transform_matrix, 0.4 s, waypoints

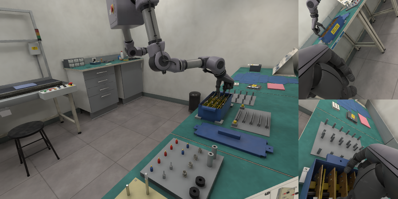R 482 -330 98, 1 1 -100, 99 10 1, 32, tips 15 14 124, 23 78 125, 5 44 74, -11 40 66, -27 38 59. L 408 324 133, 5 -9 -99, 10 99 -9, 8, tips 15 -35 124, 21 -58 125, 5 -58 125, -11 -40 66, -27 -38 59. Base. Camera -273 -985 427, 34 87 -36, 92 -39 -6
right matrix: -0.100 0.995 0.007 0.482 0.995 0.100 0.005 -0.330 0.005 0.008 -1.000 0.098; gripper: 0.032; thumb: 0.015 0.014 0.124; index: 0.023 0.078 0.125; middle: 0.005 0.044 0.074; ring: -0.011 0.040 0.066; little: -0.027 0.038 0.059
left matrix: -0.994 0.103 0.047 0.408 0.098 0.991 -0.094 0.324 -0.056 -0.089 -0.994 0.133; gripper: 0.008; thumb: 0.015 -0.035 0.124; index: 0.021 -0.058 0.125; middle: 0.005 -0.058 0.125; ring: -0.011 -0.040 0.066; little: -0.027 -0.038 0.059
base: 0.000 0.000 0.000

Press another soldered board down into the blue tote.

right matrix: -0.060 0.998 0.010 0.489 0.998 0.060 0.000 -0.342 0.000 0.010 -1.000 0.096; index: 0.023 0.079 0.126; middle: 0.005 0.044 0.075
left matrix: -0.994 0.103 0.047 0.407 0.098 0.991 -0.094 0.324 -0.056 -0.089 -0.994 0.133; thumb: 0.015 -0.036 0.124; index: 0.021 -0.059 0.125; little: -0.028 -0.038 0.059
